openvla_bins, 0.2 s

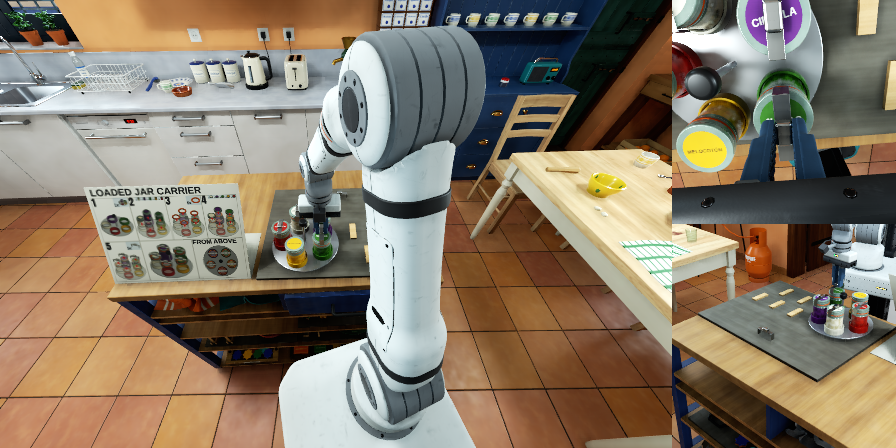R -44 16 727, 0 68 74, 100 -3 2, 13. Camera 686, 0 -68 -73

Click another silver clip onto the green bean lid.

128 133 133 128 128 128 16
